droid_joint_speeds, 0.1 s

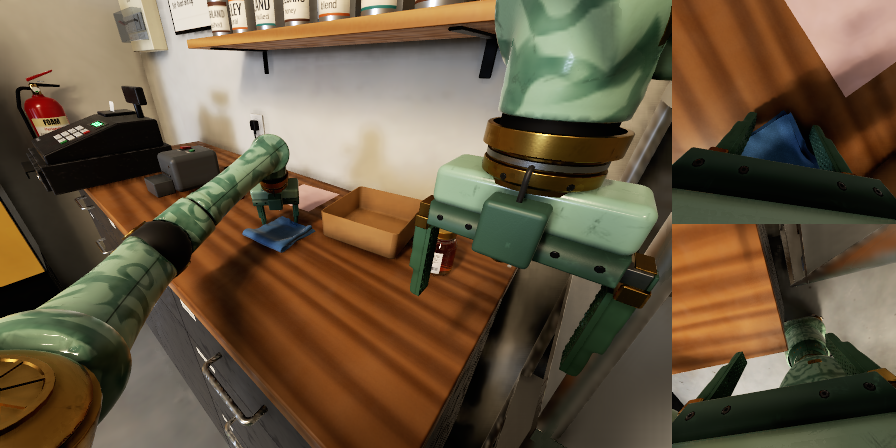R joints 141 -1 -91 84 -90 112 -131, 404 79 1090, 0 0 -100, 0 -100 0, 110. L joints 76 58 -33 62 87 -116 -104, 590 619 915, 22 26 -94, 75 -66 0, 74. Torso joints 210. Camera 191 60 1270, 65 58 -49, 67 -75 0

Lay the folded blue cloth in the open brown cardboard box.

[0.01, -0.02, 0.00, -0.01, 0.00, 0.01, 0.01, 0.00, -0.01, 0.01, 0.01, 0.00, 0.01, 0.01, -0.01, 0.55, 0.000]
